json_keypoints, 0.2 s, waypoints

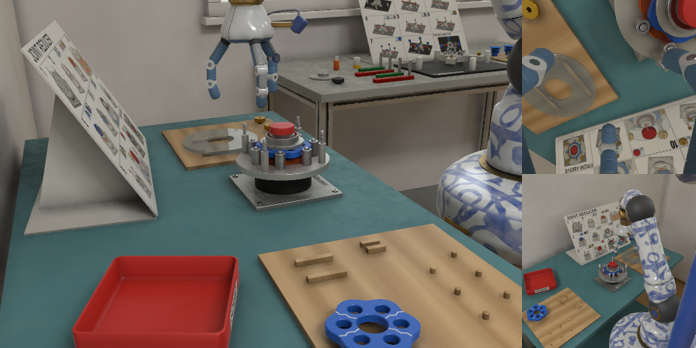R 461 -257 147, 0 0 -100, 87 50 0, 108, tips 0 -62 147, 53 31 147, -53 31 147. Base. Camera 758 666 361, -30 -88 -36, -94 33 -3
{"arm": {"points": [460.4, -257.1, 267.0, 405.4, -289.0, 146.8, 516.1, -225.0, 147.1], "thumb": [0.0, -62.5, 146.9], "index": [53.3, 31.0, 147.1], "middle": [-53.4, 30.6, 147.2]}, "base": [0.0, 0.0, 0.000]}

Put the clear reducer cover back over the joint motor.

{"arm": {"points": [477.1, -357.5, 237.0, 408.0, -399.4, 116.8, 547.9, -317.6, 117.1], "thumb": [0.0, -91.4, 140.5], "index": [78.6, 45.8, 140.6], "middle": [-78.6, 45.5, 140.7]}, "base": [0.1, 0.2, 0.000]}
